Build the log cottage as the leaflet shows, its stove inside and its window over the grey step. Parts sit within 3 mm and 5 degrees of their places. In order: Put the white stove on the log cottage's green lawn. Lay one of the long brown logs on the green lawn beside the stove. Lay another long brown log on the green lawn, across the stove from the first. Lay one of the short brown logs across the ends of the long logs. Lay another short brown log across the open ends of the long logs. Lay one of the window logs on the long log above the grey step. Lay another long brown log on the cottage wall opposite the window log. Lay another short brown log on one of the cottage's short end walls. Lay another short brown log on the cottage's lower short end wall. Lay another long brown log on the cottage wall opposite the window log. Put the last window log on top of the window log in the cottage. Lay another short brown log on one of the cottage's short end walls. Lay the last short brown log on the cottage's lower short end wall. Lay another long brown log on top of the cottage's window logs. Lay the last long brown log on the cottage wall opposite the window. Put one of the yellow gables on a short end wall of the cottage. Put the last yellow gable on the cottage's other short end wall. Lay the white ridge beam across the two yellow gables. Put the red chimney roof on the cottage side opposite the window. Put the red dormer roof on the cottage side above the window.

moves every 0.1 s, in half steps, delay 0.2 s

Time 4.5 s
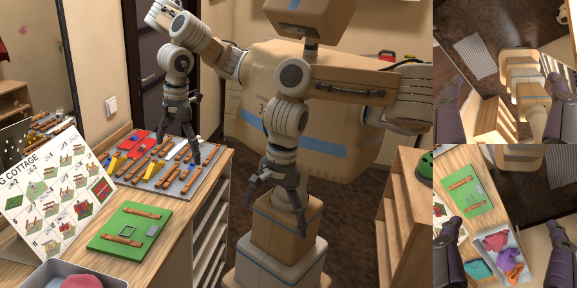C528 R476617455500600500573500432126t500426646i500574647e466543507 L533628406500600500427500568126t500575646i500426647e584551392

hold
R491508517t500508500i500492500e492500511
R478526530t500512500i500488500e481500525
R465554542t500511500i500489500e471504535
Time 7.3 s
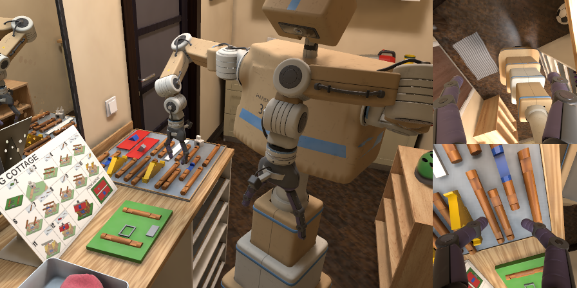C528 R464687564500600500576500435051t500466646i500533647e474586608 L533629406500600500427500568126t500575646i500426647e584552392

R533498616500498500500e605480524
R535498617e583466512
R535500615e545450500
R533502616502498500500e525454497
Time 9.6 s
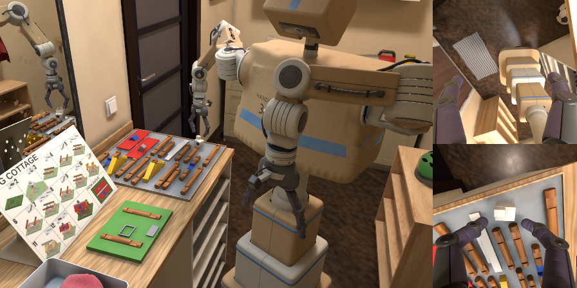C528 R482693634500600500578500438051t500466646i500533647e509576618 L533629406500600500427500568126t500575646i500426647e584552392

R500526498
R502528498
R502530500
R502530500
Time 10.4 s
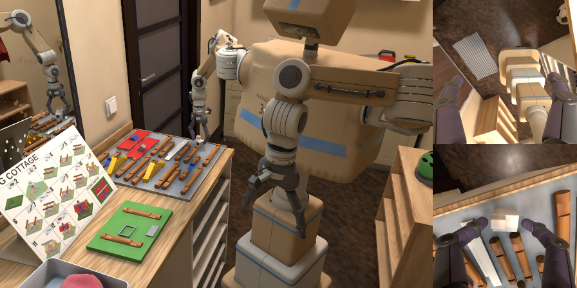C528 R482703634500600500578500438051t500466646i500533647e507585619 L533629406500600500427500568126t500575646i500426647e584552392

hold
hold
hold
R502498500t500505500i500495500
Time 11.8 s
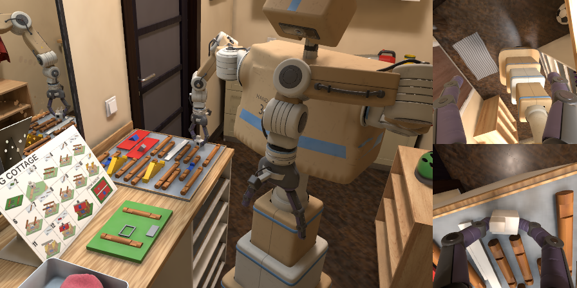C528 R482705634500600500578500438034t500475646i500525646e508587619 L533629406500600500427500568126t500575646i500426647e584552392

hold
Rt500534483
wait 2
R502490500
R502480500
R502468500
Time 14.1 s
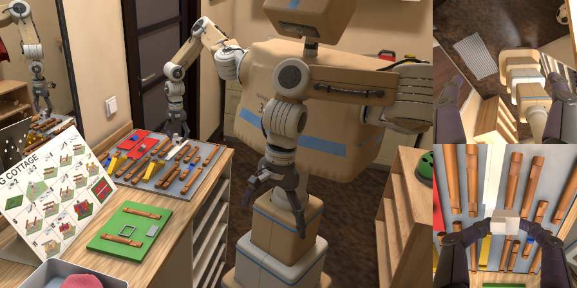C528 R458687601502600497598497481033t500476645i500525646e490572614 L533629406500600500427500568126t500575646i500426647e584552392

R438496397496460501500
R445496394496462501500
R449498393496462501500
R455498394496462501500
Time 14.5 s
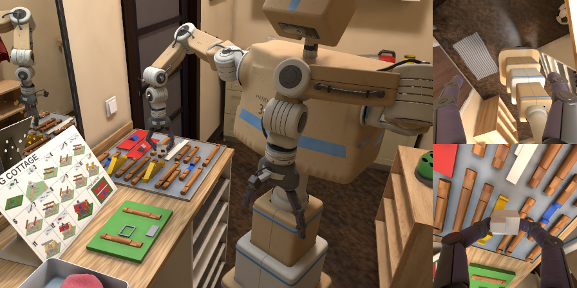C528 R443687578504600495599497511033t500476645i500525646e474578608 L533629406500600500427500568126t500575646i500426647e584552392

R462496391496462501500
R466496388496462501500
R473496383496460501500
R480496380495460503500e444528418
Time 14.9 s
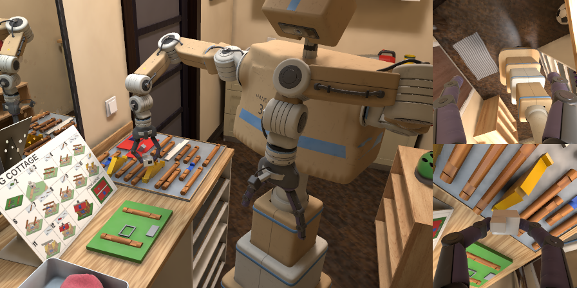C528 R434687555505600493592498538033t500476645i500525646e459585596 L533629406500600500427500568126t500575646i500426647e584552392

R488496384495462503500e451522413
R494494385495462503500e456520408
R500496382496462501500e462518401
R504498383495462503500
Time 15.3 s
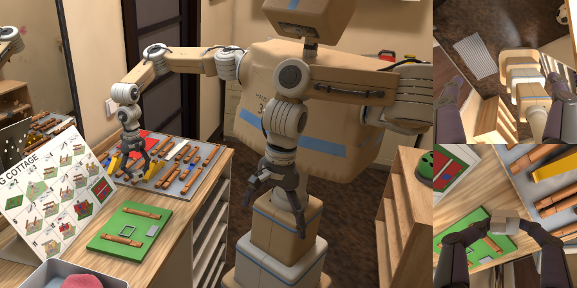C528 R429686528507599492577500564033t500476645i500525646e448591579 L533629406500600500427500568126t500575646i500426647e584551392

R506500383495462503500
R506504381493462503500
R508510381493462503500
R507524389495464503500
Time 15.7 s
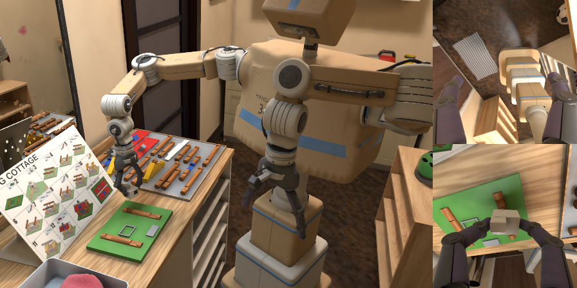C528 R430687502508599491555503584033t500476645i500525646e441594557 L533629406500600500427500568126t500575646i500426647e584551392

R507534400495470503500
R506536434495480503500
R504534468497488504500
R502520490
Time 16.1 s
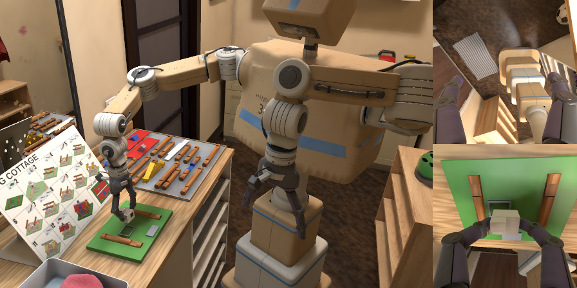C528 R431694479510599490532507594033t500476645i500525646e442599533 L533629405500600500427500568126t500575646i500426647e584551392

Ri500450469
hold
hold
hold
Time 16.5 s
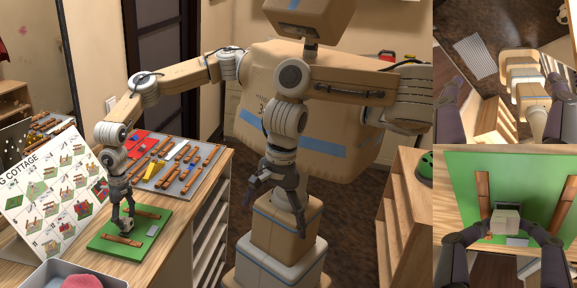C528 R431698477509599489529508595033t500476645i500525646e444602527 L533629406500600500427500568126t500575646i500426647e584551392

hold
R506496503
hold
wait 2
R501500504498500498500
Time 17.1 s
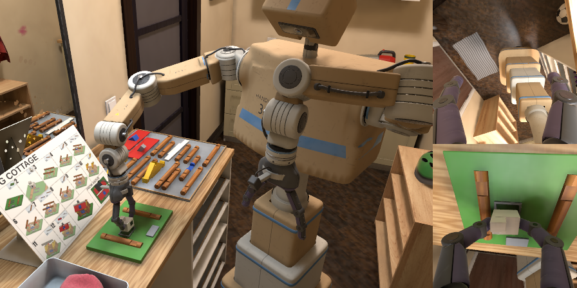C528 R431698477509599489529508595033t500476645i500525646e444602528 L533629406500600500427500568126t500575646i500426647e584551392

R499506504
R501508504
R504506503
R504504501
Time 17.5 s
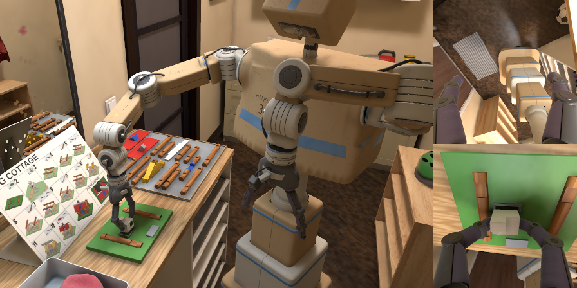C528 R430699477510599488529508595033t500476645i500525646e444602528 L533629406500600500427500568126t500575646i500426647e584551392

R502502500
R501498504
R501498506
R502498502507500505500
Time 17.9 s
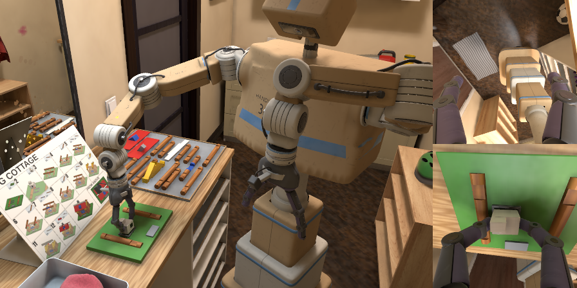C528 R430700478510599489529508595033t500476645i500525646e445603528 L533629406500600500427500568126t500575646i500426647e584551392

R504498499514498511500
R507500497516498513500
R509502498514500511500
R506502499509500508500
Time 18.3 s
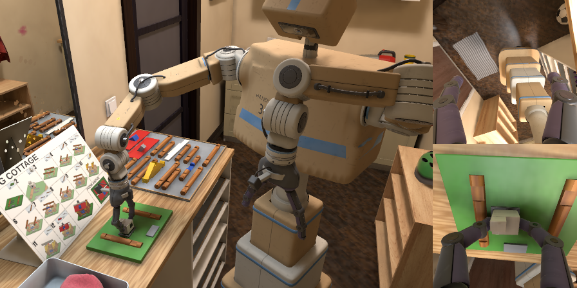C528 R430701478505600495528503596033t500476645i500525646e445603525 L533629406500600500427500568126t500575646i500426647e584551392

R504504499
R504502501502500500500
R504498501
hold
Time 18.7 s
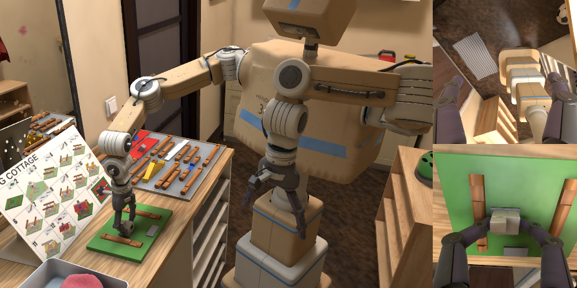C528 R431702477501600500528499596033t500476645i500525646e447604520 L533629406500600500427500568126t500575646i500426647e584551392

hold
Rt500518494i500471489
Rt500499500i500499500
Rt500498500i500502500
Rt500496500i500504500
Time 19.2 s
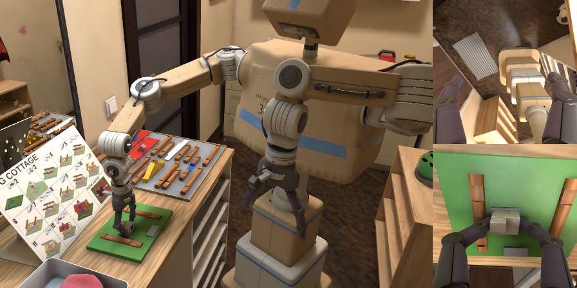C528 R431702477501600501528499596034t500475645i500525646e448604519 L533629406500600500427500568126t500575646i500426647e584551392

Rt500493500i500507500
Rt500492500i500507500
Rt500495500i500504500
hold
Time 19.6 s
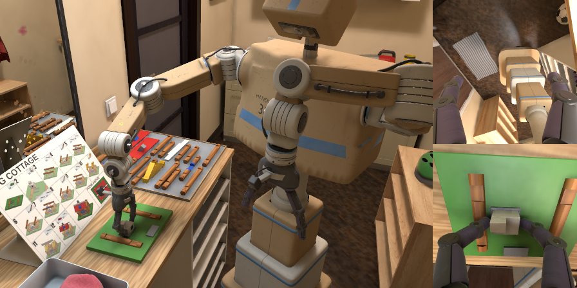C528 R431702477501600501528499596045t500469646i500531647e448604519 L533629406500600500427500568126t500575646i500426647e584551392

R504492503
R504482503
R504466503
R502446502
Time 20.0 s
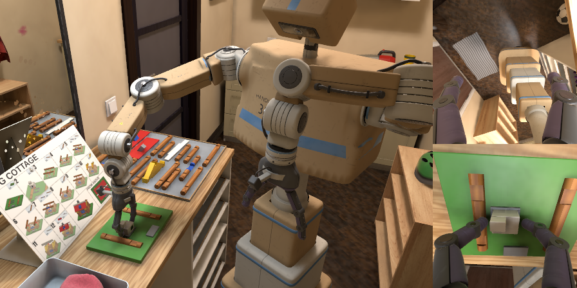C528 R431702477501600501528499596051t500466646i500534647e448604519 L533629406500600500427500568126t500575646i500426647e584551392

R502448500
R504474501
R504492501
hold
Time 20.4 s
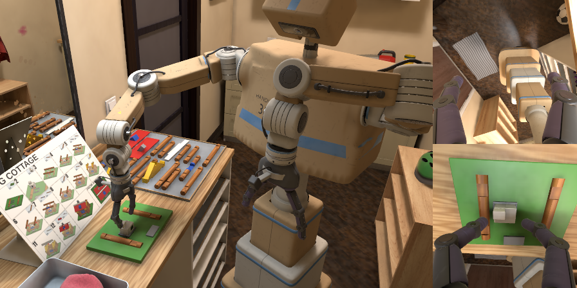C528 R431693477501600501528499596051t500466646i500534647e445599522 L533629406500600500427500568126t500575646i500426647e584551392

hold
R506482513500506500500t500511501i500489500
R508468532500516500500t500508499i500487497
R511474569500534500500t500503500i500496500
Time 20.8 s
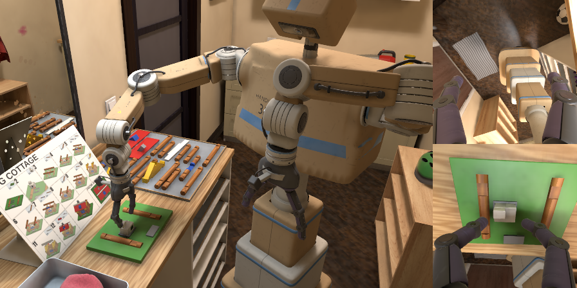C528 R431692477501600501528499596051t500466646i500533647e445598522 L533629405500600500427500568126t500575646i500426647e584551392

R517490603500548500500t500503499i500497499
R529502615500554500500t500516495i500480493
R539508615500558500500t500503501i500498501
R554510610500560500500t500505499i500492498e508498599
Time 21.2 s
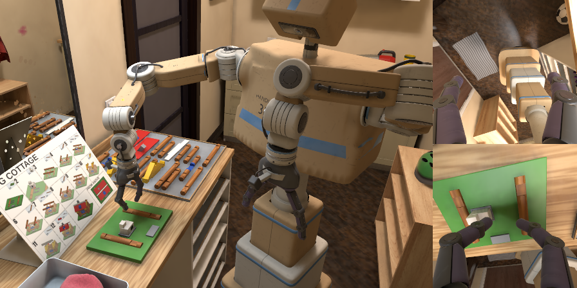C528 R433689494500600500554500584034t500474645i500524646e441597538 L533629406500600500427500568126t500575646i500426647e584551392

R566510602500558498500t500494503i500509504
R571508597500558498500
R577508598500558498500
R580506595500558498500
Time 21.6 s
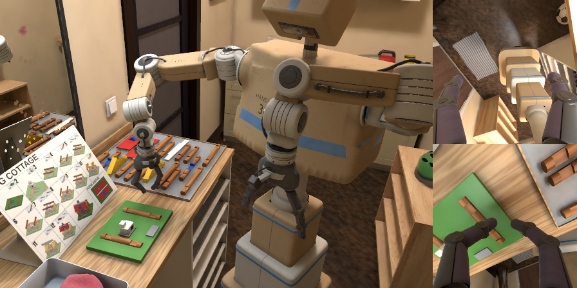C528 R445691518500600500585500553022t500479645i500518645e443597562 L533629406500600500427500568126t500575646i500426647e584552392

R584506591500558498500
R585508589500558498500
R585510589500558498500
R582516585500556500500
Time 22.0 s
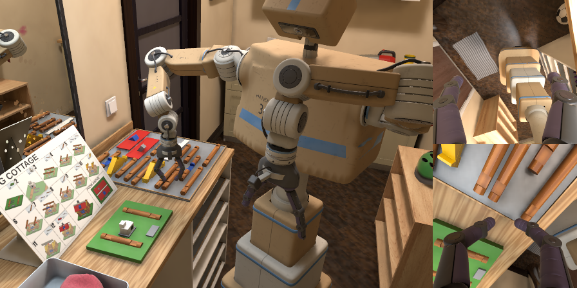C528 R462693538500600500599500512029t500477646i500522647e449595580 L533629406500600500427500568126t500575646i500426647e584552392

R578524582500552500500
R554526557500534500500
R530524532500516500500
R513514515498506500500
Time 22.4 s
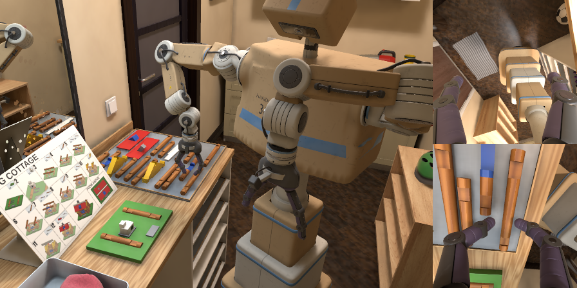C528 R478698556500600500596500472029t500477646i500522647e457591593 L533629406500600500427500568126t500575646i500426647e584552392

R505504505
hold
hold
R502508500
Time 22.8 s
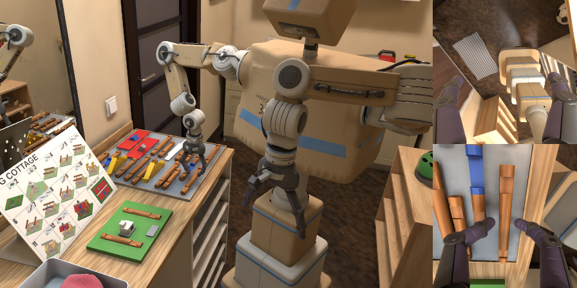C528 R481701559500600500595500468029t500477646i500522647e458590594 L533629406500600500427500568126t500575646i500426647e584552392

R502518500
R502520498
R502518500
R504514501
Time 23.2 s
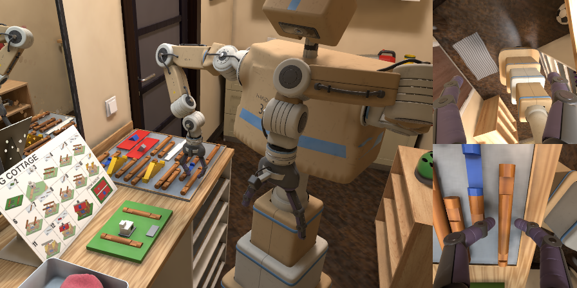C528 R480704559500600500595500468029t500477646i500522647e457592593 L533629406500600500427500568126t500575646i500426647e584552392

R504508501
hold
R502498500
hold
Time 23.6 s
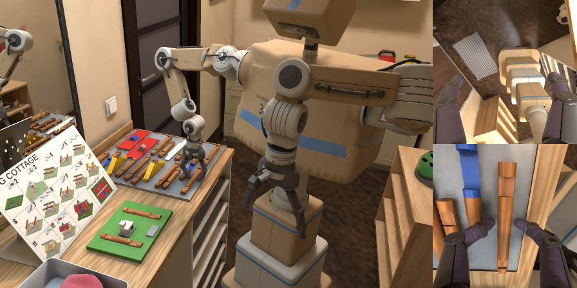C528 R481707559500600500595500468029t500477646i500522647e457595592 L533629406500600500427500568126t500575646i500426647e584552392

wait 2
Rt500505500i500495500
hold
Rt500505500i500495500
Rt500505500i500495500
Rt500501500i500495500
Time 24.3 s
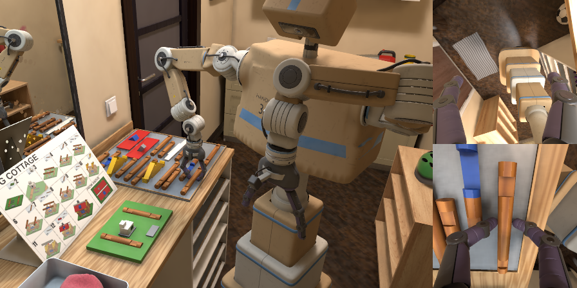C528 R481707559500600500595500468021t500481646i500519647e457595592 L533629406500600500427500568126t500575646i500426647e584552392

Rt500504499i500494498
Rt500509496i500487494
Rt500515494i500480491
Rt500515493i500480491
Rt500515494i500480491
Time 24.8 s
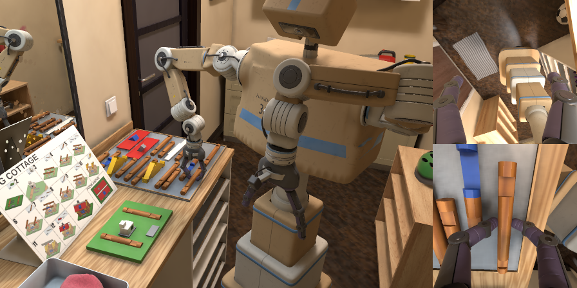C528 R481707559500600500595500468017t500483646i500516646e457595592 L533629406500600500427500568126t500575646i500426647e584552392

hold
hold
R502490500
R502480500
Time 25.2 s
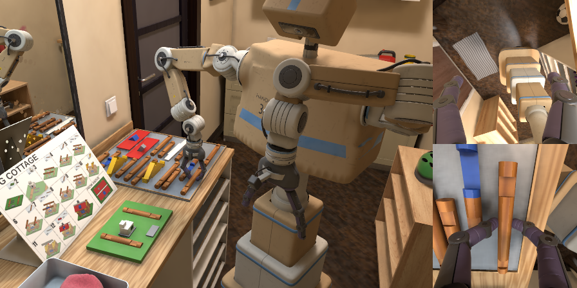C528 R481707559500600500595500468016t500484646i500516646e457595591 L533629406500600500427500568126t500575646i500426647e584552392

R504470501
R504464501
R502474498
R502488500
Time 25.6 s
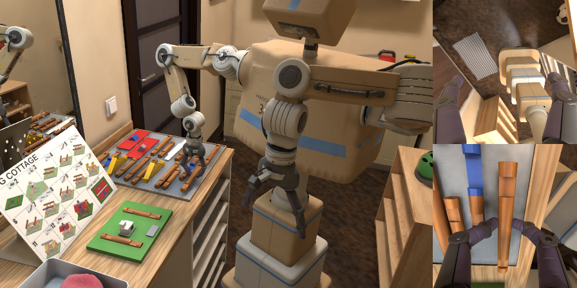C528 R481703559500600500595500468016t500484646i500516646e457592593 L533629406500600500427500568126t500575646i500426647e584552392

hold
hold
hold
R494484491
R478472477
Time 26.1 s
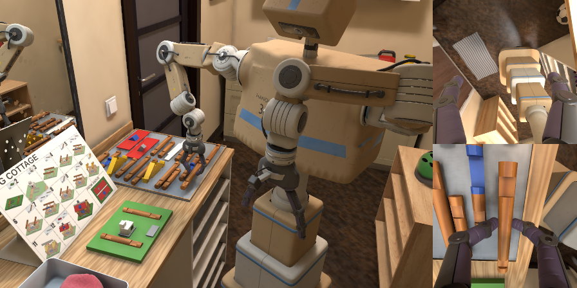C528 R481701559500600500595500468016t500484646i500516646e458590594 L533629406500600500427500568126t500575646i500426647e584552392

R453472458
R430476442500498500500
R417482433
R416490429502498502500
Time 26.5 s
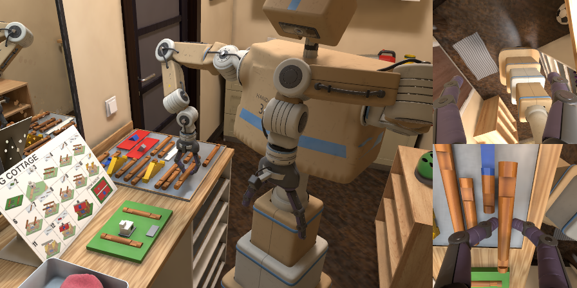C528 R473696552500600499595500468016t500484646i500516646e457589593 L533629406500600500427500568126t500575646i500426647e584552392

R416494427e461522438
R419496425
R419494423500498502500
R423496422
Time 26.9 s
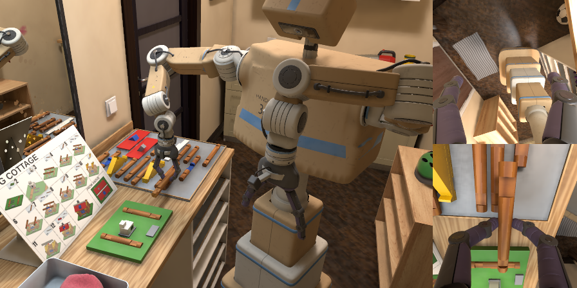C528 R454694536499600499595500470016t500484646i500516646e451594583 L533629406500600500427500568126t500575646i500426647e584552392

R424496416 L504498501
R429496413499498504500
R438496409
R447496402
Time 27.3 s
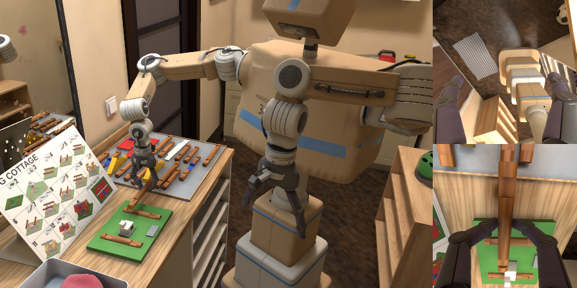C528 R437694519500600499596500470016t500484646i500516646e444598568 L533629406500600500427500568126t500575646i500426647e584552392

R462504399499498504500
R474514403
R484524434
R494526466
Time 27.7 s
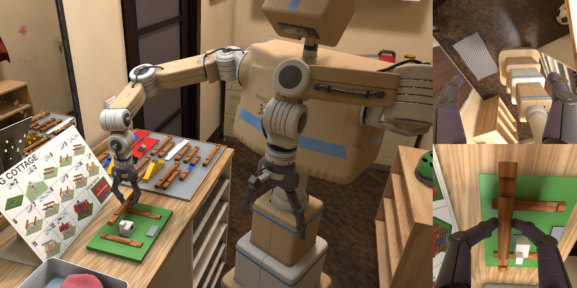C528 R426695497499600499596501472016t500484646i500516646e442601546 L533629405500600500427500568126t500575646i500426647e584552392

R500518490
hold
hold
hold
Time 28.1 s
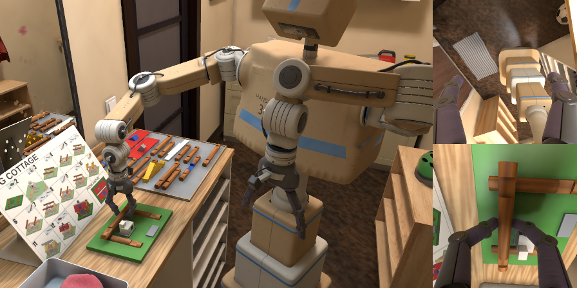C528 R424700490498600499596501472016t500484646i500516646e443604535 L533629406500600500427500568126t500575646i500426647e584552392

R502502502498500500500
R502508502494500499500
R502510502
R504512503
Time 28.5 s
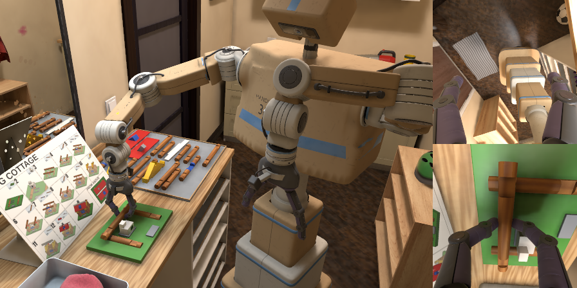C528 R424701490498600498596501472016t500484646i500516646e443605535 L533629405500600500427500568126t500575646i500426647e584552392

R504512501
R504510499
hold
R504498501
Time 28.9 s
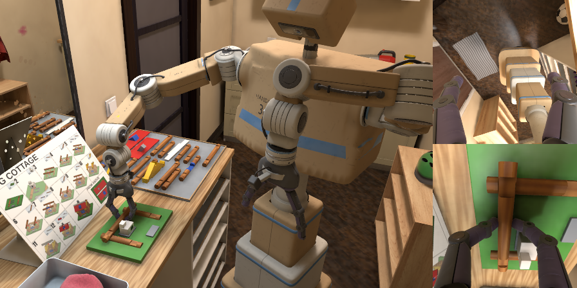C528 R424704490499600496596500472016t500484646i500516646e444607536 L533629406500600500427500568126t500575646i500426647e584552392

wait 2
Rt500507497i500489496
Rt500501500i500499500
Rt500498500i500502500
Rt500497500i500503500
hold
Rt500498500i500502500
Ri500502500
Rt500498500
R502494500i500502500
R502490500
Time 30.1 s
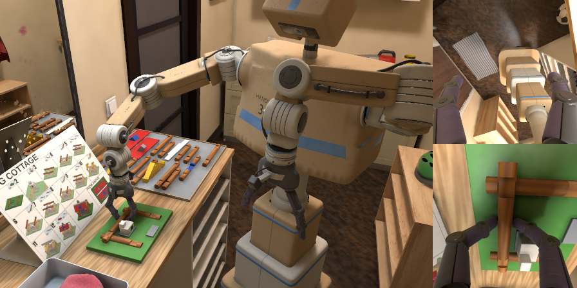C528 R424705490498600496596500472022t500480646i500519646e444607536 L533629406500600500427500568126t500575646i500426647e584552392

R502480500
R504466501e494478501
R503456519
R503450549
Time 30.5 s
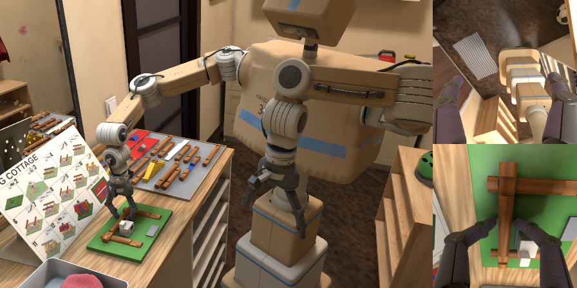C528 R424702490498600496596500472025t500479646i500521646e444606536 L533629406500600500427500568126t500575646i500426647e584552392

R503456582i500500501
R502470604502502498500
R503484615
R503490615
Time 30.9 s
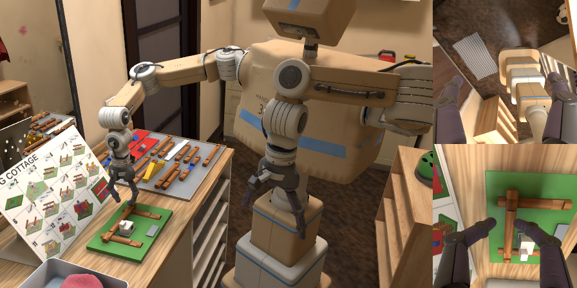C528 R424693503498600496596501472026t500479646i500521646e441600548 L533629406500600500427500568126t500575646i500426647e584552392

R505492615502502498500
R505494613
R503494615
R503492615
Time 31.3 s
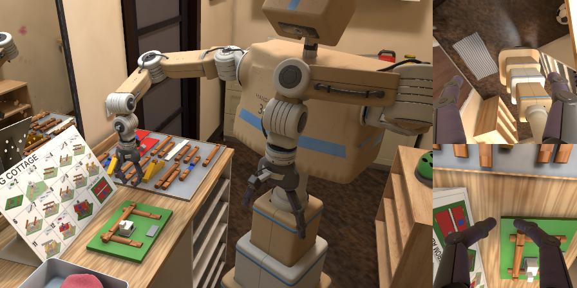C528 R424692528499600497595501470026t500479646i500521647e444595570 L533629406500600500427500568126t500575646i500426647e584552392

R503492613502502498500
R502492616
R502496616502502498500
R503498615
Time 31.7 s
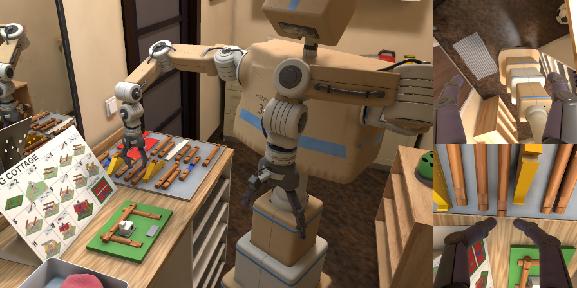C528 R424691553499600499595500470026t500479646i500521647e452590586 L533629406500600500427500568126t500575646i500426647e584552392

R503510613
R503530600502502500500
R503540578
R502540541
